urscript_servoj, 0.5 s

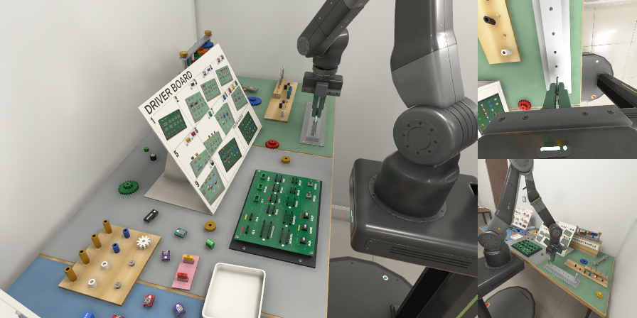R joints 42 33 111 0 36 48, 287 -291 883, 0 0 -100, -100 0 0, 5. Torso joints 460. Camera 305 602 1372, 20 -76 -62, -97 -26 1
servoj([0.7316, 0.5769, 1.9416, 0.0022, 0.6208, 0.8350])
rq_move(244)
set_torso([0.460])

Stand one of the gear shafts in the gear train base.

servoj([0.7317, 0.5953, 1.9455, 0.0021, 0.5988, 0.8349])
rq_move(255)
